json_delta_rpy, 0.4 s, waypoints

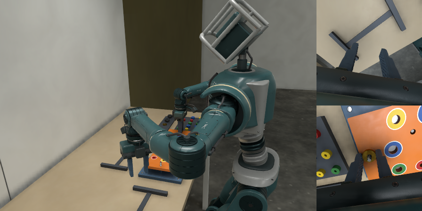R 369 -211 71, 0 1 -100, -12 99 1, 27. L 303 367 168, 0 0 -100, -68 -73 0, 44. Base. Camera -129 1049 699, 42 -84 -34, -90 -44 -4

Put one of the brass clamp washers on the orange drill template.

{"right": {"position": {"x": -0.1, "y": -0.1, "z": -2.3}, "rotation": {"roll": 0.1, "pitch": 0.0, "yaw": -0.5}, "grip": 0.36}, "left": {"position": {"x": 0.7, "y": 0.0, "z": -0.3}}, "base": {"forward": 0.3, "left": 0.2, "turn_left": 0.0}}
